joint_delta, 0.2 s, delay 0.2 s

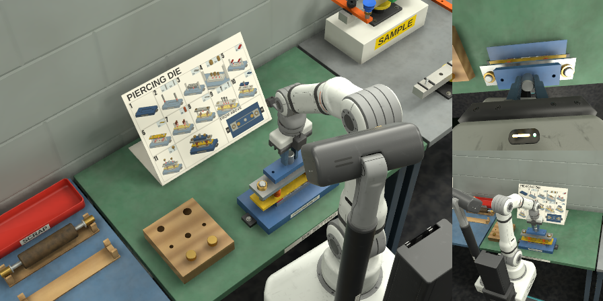R joints 8 -2 135 0 46 -13, 378 -45 167, 1 0 -100, 8 -100 0, 25. Torso joints 466. Base. Camera -519 674 1556, 56 -33 -76, -55 -83 -5

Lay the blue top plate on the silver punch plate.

R501511510500478499492 B500500500
